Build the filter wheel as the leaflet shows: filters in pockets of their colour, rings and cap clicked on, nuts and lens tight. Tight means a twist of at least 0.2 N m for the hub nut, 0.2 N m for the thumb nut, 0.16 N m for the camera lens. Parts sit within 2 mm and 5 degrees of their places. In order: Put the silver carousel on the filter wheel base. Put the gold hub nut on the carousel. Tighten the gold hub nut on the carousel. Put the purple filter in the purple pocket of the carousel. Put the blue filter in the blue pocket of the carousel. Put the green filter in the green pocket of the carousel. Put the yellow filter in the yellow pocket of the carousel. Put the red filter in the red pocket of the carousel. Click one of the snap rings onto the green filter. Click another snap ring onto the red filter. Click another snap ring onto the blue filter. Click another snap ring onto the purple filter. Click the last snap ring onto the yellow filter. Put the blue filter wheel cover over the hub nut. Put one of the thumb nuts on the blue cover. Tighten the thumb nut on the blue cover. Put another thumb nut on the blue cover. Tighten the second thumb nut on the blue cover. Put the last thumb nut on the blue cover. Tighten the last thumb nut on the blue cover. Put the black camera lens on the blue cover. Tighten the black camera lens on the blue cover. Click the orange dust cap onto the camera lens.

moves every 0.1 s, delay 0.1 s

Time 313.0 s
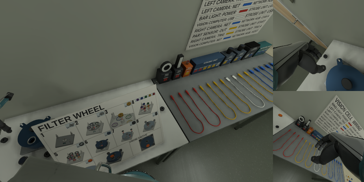C552 R626570312500600500479500598034t515522625i524572625m506571625e626567235 L360627296500600500600500505034t515478624i524429625m506429625e380581223 E510552

B462547548
B463546547
B465542543
B470536537
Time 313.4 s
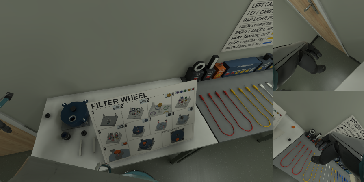C552 R627570312500600500479500598034t515522625i524572625m506571625e626567235 L360627296500600500600500505034t515478624i524429625m506429625e380581223 E510552

B476529530
B484521522
B492511511
hold
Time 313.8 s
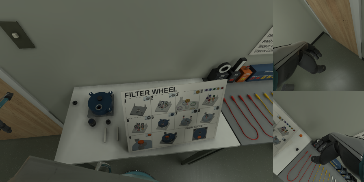C552 R627569312500600500480500598034t515522625i524572625m506571625e626567236 L360627296501600501600499505034t515478624i524429625m506428625e381581224 E510552

hold
hold
hold
hold
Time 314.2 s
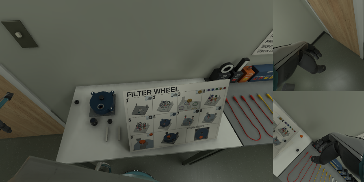C552 R626570312500600500480500598034t515522625i524572625m506571625e625567235 L360627296500600500600500505034t515478624i524429625m506428625e380581223 E510552

hold
hold
L508502508500504500500t500501500i500499500m500499500
L518504518500508500500
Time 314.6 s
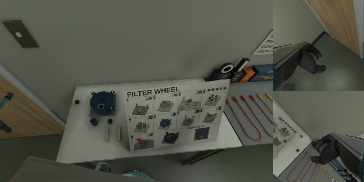C552 R626570312500600500479500598034t515522625i524572625m506571625e626567235 L360627296500600500600500505034t515478624i524429625m506428625e380581224 E510552

L528506528500513500500
L535507535500516500500
L539508539500518500500e496502533
L541508540500518500500e498502536
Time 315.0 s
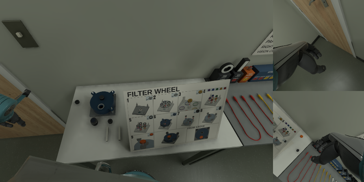C552 R626570312500600500479500598034t515522625i524572625m506571625e626567235 L371630307500600500599500488036t515479624i524428625m506428625e379582232 E510552

L541508540500518499500
L541508541501518499500
L541509541501519499500
L542509540500519499500
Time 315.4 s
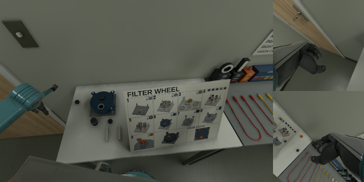C552 R626570312500600500480500598034t515522625i524572625m506571625e626567235 L389633324499600500592501462036t515479624i524428625m506428625e381585248 E510552

L542509540500519499500
L541509540501518499500
L535508535501516499500
L527509527500513499500
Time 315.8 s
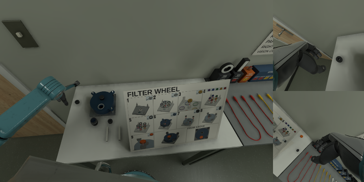C552 R626570312500600500480500598034t515522625i524572625m506571625e626567235 L406637340499600500579500438036t515479624i524428625m506428625e389590261 E510552

L515511515
L506511504501503500500
L501507500501501500500
L500503499
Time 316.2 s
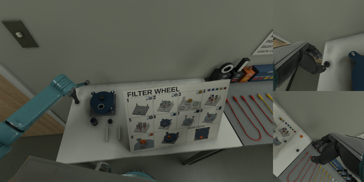C552 R626570312500600500479500598034t515522625i524572625m506571625e626567235 L414641348500600500571500429036t515479624i524428625m506428625e394593266 E510552

hold
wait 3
L500500501
L501500501
hold
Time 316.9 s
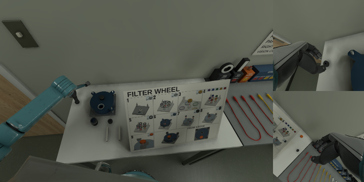C552 R626570312500600500479500598034t515522625i524572625m506571625e626567235 L414642348500600500571500429036t515479624i524428625m506428625e394593266 E510552

hold
hold
L499504500
L499509500
L499514500e501501500
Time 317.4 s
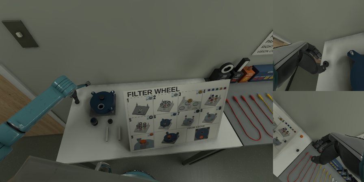C552 R626570312500600500479500598034t515522625i524572625m506571625e626567235 L414642348500600500571500429036t515479624i524428625m506428625e395593266 E510552

L500516500
L499515500
L500513500
L500509500
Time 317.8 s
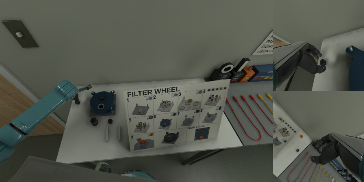C552 R626570312500600500479500598034t515522625i524572625m506571625e626567235 L414649348500600500571500429036t515479624i524428625m506428625e396594266 E510552

L500505500
L500503500
hold
hold
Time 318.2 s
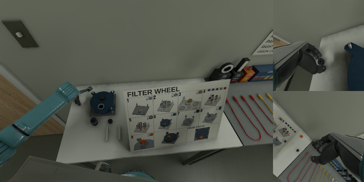C552 R626570312500600500479500598034t515522625i524572625m506571625e626567235 L414651348500600500571500429036t515479624i524428625m506428625e397595266 E510552

hold
Lt500495500i500504500m500505500
hold
Li500504500m500505500
Lt500496500i500504500m500505500
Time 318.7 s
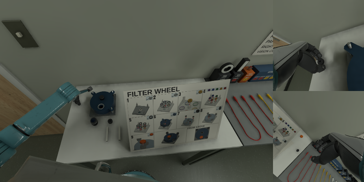C552 R626570312500600500479500598034t515522625i524572625m506571625e626567235 L414651348500600500571500429028t515475624i524431625m506432625e397595265 E510552

Lt500497500i500504500m500505500
Lt500497500i500504500m500505500
Lt500497500i500504500m500505500
Lt500501500i500504500m500501500
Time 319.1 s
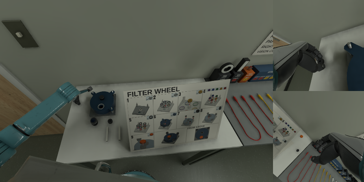C552 R626570312500600500479500598034t515522625i524572625m506571625e626567235 L414651348500600500571500429021t515472624i524436625m506437626e397595265 E510552

Li500505500
Li500503500m500499499
Lt500492498i499501499m500504498
Lt501487497i499502499m500506498
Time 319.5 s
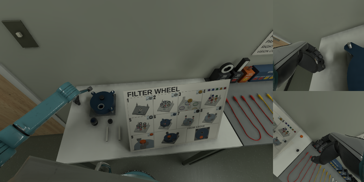C552 R626570312500600500479500598034t515522625i524572625m506571625e626567235 L414651348500600500571500429021t515474624i524439626m506437625e397595265 E510552

L500496500t501491498i499501499m500504499
L500489500t501491498i500503499m500505499
L501481501500496500500t500491498i499505499m500506498
L504477501500490500500t500490498
